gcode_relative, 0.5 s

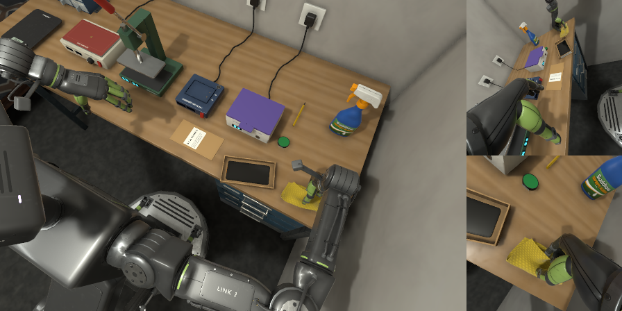R 394 -509 803, -47 0 -88, 88 1 -47, 9, tips 15 30 124, 15 65 126, 6 44 74, -10 40 66, -21 39 60. L 302 127 969, 1 -1 -100, -57 82 -2, 96, tips 15 12 123, 21 -106 124, 4 -106 125, -13 -107 122, -28 -104 102. Camera 143 -374 1545, 33 18 -93, 48 -88 0

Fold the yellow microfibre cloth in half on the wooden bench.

T1 G91 G1 X13.1 Y-0.1 Z17.2 A0.0 B0.0 C0.0 S8.8
T1 M100 (index) -0.8 -1.1 -0.3
